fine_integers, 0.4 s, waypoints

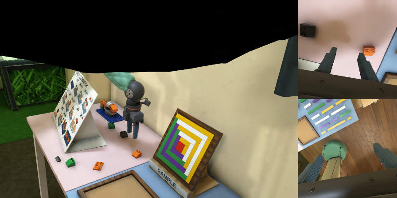R 600 -436 617, 0 0 -100, 0 -100 0, 110. L 751 338 80, 0 0 -100, 17 -99 0, 47. Base. Camera 423 -633 672, 35 86 -38, 93 -35 6
59964,-43553,61694,-31404,-1,46,11000,75059,33828,8016,-31263,-2682,58,4734,0,0,0

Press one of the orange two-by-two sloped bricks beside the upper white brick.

59942,-43590,61691,-31407,-1,39,11000,75437,26839,5202,-30856,-5865,20,4734,-1,-1,-2
